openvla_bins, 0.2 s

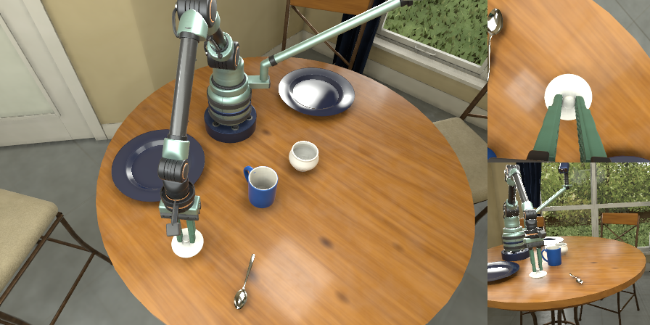R -138 179 773, -2 71 70, -100 -6 3, 19. Camera 785, 0 -63 -78

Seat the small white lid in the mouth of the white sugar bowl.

153 118 123 131 120 117 0
